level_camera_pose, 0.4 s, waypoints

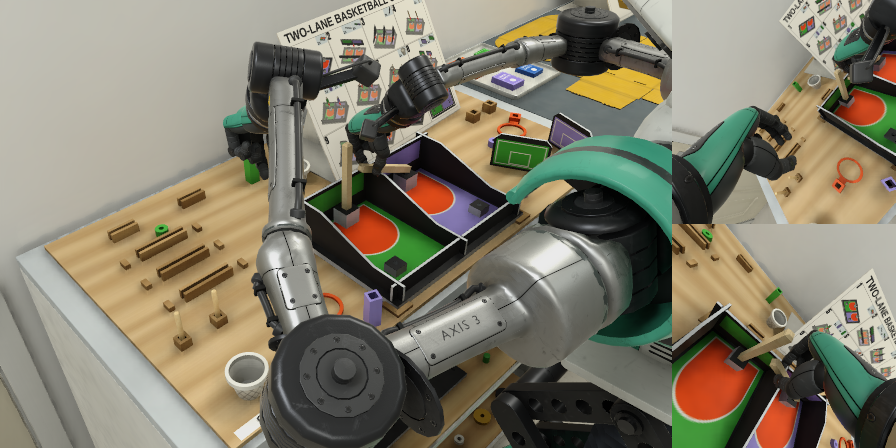R 60 594 913, 12 98 13, -73 0 68, 0, tips 15 36 124, 16 58 125, 7 44 64, -10 40 58, -21 40 52. L -80 464 690, 0 100 0, 41 1 -91, 24, tips 15 -27 124, 24 -67 125, 6 -66 125, -10 -40 66, -22 -40 59. Base. Camera 707, 0 62 78, 100 0 0
R515649478512598513427500568000t500500500i500500500m500500500r500500500l500500500 L480616423500600500541501409024t500500500i500500500m500500500r500500500l500500500 B500500500

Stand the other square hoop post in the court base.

R515648478510599511427500568000t501508498i501492498m500501498r500501499 L480616423500600500541501409025l501500500
